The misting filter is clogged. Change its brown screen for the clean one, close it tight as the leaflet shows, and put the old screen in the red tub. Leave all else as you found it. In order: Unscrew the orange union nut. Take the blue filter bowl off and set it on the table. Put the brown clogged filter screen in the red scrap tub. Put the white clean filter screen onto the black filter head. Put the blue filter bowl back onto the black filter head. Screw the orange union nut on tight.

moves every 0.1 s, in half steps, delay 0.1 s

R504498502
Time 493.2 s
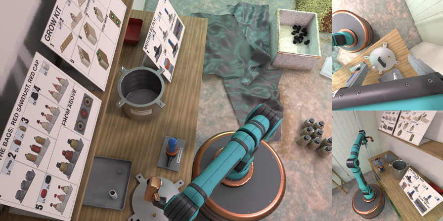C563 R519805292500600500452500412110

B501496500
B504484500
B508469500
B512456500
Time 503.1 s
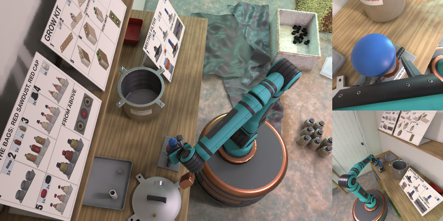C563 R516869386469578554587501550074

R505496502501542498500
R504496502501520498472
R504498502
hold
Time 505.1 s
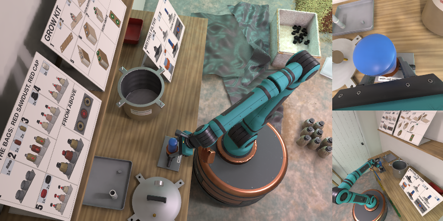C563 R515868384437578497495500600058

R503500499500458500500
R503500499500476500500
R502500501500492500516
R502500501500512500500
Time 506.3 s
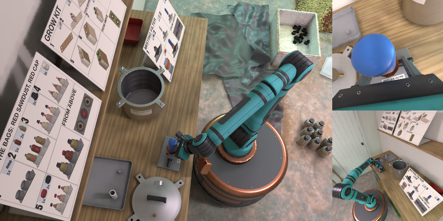C563 R515869385443578525540500592074

R508498506502626501500
R509498504503622499500
R510498502503602499500
R508498501503576499500
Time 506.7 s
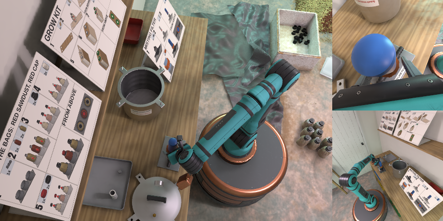C563 R516868386472578556590500544074

R506496501501544498500
R505496502500522500472
R504498502
hold
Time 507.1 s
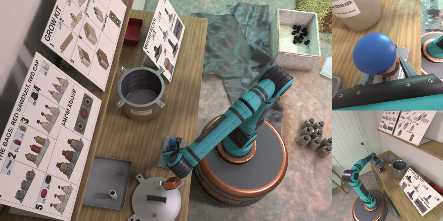C563 R517868386488578562598500519057

hold
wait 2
R504502502500488500500
R504502502500474500500
R502504501500448500500
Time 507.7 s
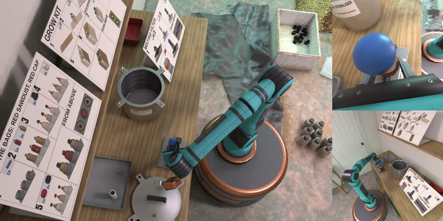C563 R517868386487578561598500521057

R502504501500426500500
R500504500500408500500
R500504500500400500500
R500504500500396500500
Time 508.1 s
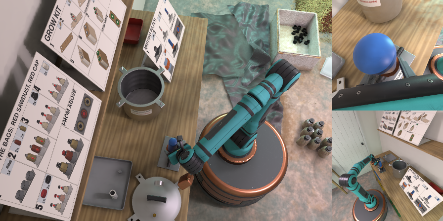C563 R516868386462578551580500560057

R500504500500396500500
R501504498500396500500
R501504498500400500500
R502504496500408500500
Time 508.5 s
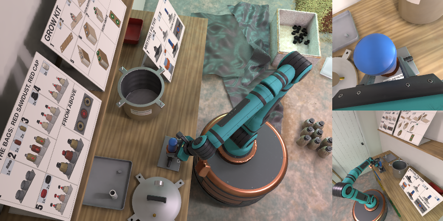C563 R515868385440578520532500595057

R502504496501416498500
R502502496500428500500
R502500496500442500500
R501500498500460500500
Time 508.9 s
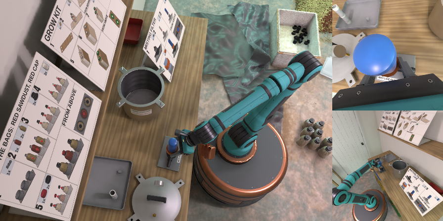C563 R515868384438578490485500599057

R503500499500478500500
R503500499500494500517
R502500501500512500500
R502500501501532498500
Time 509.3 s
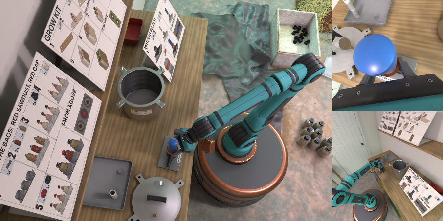C563 R515868384439578483473500596067

R501500503501552498500
R499498502500566500500
R500496504499576502500
R502496505501590503500
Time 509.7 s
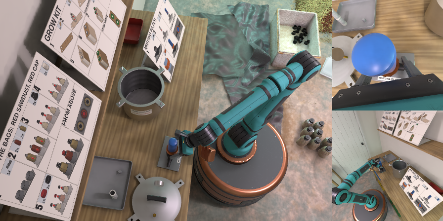C563 R515868384438578501502500600074

R504496506502602501500
R504496506502616501500
R505496504500624500500
R506498505502626501500
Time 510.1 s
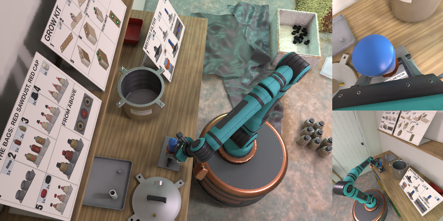C563 R515868385449578535557500582074

R509498504502622501500
R510498502503600499500
R508498501501572498500
R506498501501542498500
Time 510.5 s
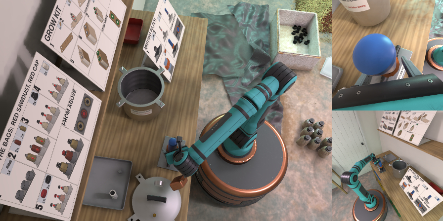C563 R516868386480578560595500531074

R505498502500520500472
R504498502
hold
hold
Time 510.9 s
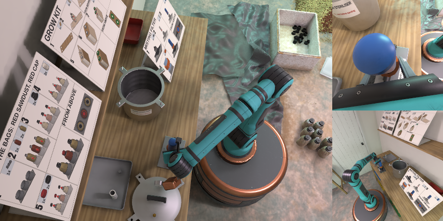C563 R517868386488578562598500518057

R504498502500498500500
R504500502500490500500
R504502502500476500500
R504502502500452500500
R501502503500428500500
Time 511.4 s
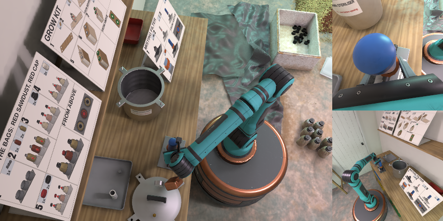C563 R516868386484578561597500526057

R501502503500410500500
R500502500500400500500
R500502500500398500500
R500502500500396500500
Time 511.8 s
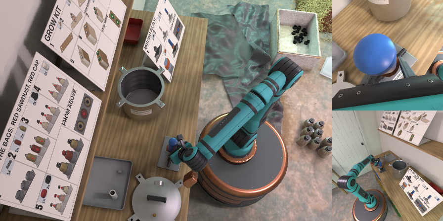C563 R516868385456578545572500570057

R500502500500396500500
R501502498500398500500
R503502499500406500500
R503502499500416500500
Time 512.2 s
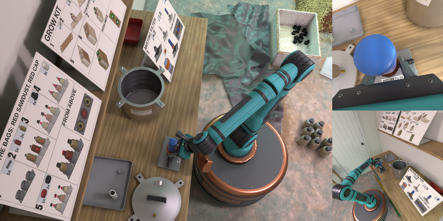C563 R515868384438578512520500598057

R503502499500426500500
R503500499502442501500
R503498499501458503500
R503498499501476503500
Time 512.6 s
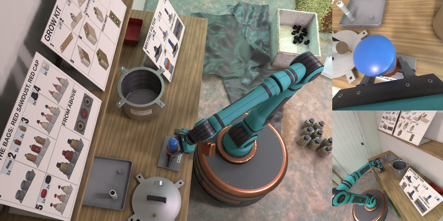C563 R515868384439578486479501598057

R502498501502492501517
R502498501500512500500
R502498501500530500500
R502498501500550500500
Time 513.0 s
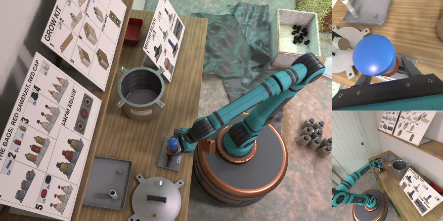C563 R515868384439578485476500597074

R501498503502564501500
R500498504501574503500
R499498506501588503500
R502498505499602502500
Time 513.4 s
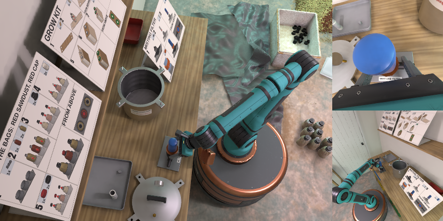C563 R515868384438578507512500599074

R502496505500616500500
R506498505500624500500
R506498505503626499500
R509498504503622499500
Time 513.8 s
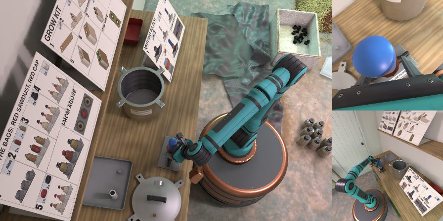C563 R516868386455578543569501572074

R510498502503602499500
R508498501503576499500
R506498501500546500500
R504498502500522500472
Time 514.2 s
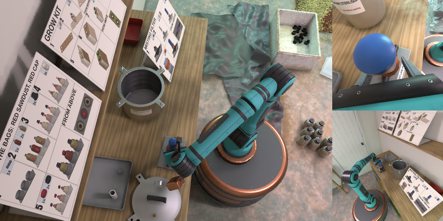C563 R516868386485578561597500525074

hold
hold
hold
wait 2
R504500502500488500500
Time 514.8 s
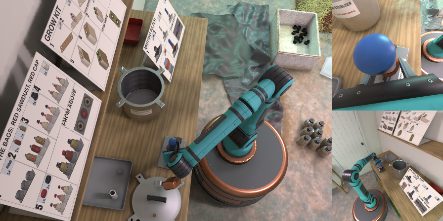C563 R517868386488578562598500519057

R504500502500474500500
R504502502500448500500
R502502501500428500500
R500502500500410500500
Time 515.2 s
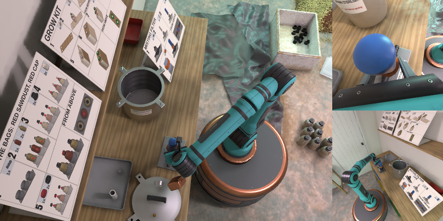C563 R516868386477578558593500536057

R500502500500400500500
R500502500500396500500
R500502500500396500500
R501502498500398500500
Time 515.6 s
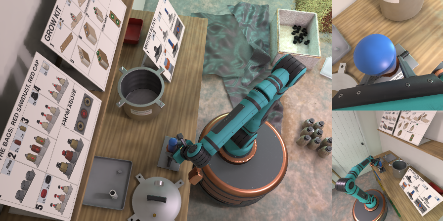C563 R515868385449578537559500581057

R501502498500400500500
R501502498500408500500
R501502498500416500500
R503502499502428501500
